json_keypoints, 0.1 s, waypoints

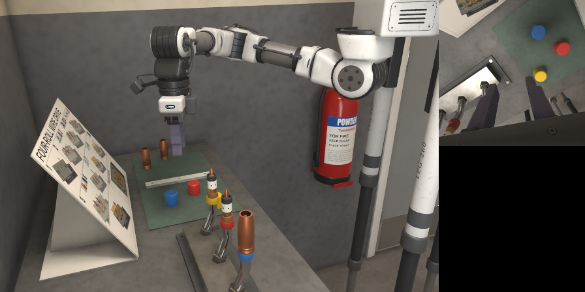R 667 149 198, 0 0 -100, 0 -100 0, 38. Base. Camera 534 868 494, 5 -92 -38, -100 -5 -3
{"arm": {"points": [667.6, 148.8, 318.2, 667.2, 178.4, 198.3, 667.1, 120.4, 198.1]}, "base": [0.0, 0.0, 0.000]}

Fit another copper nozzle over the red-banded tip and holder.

{"arm": {"points": [715.9, 63.1, 295.8, 715.4, 91.9, 175.8, 715.7, 33.9, 175.9]}, "base": [-0.2, 0.5, 0.000]}
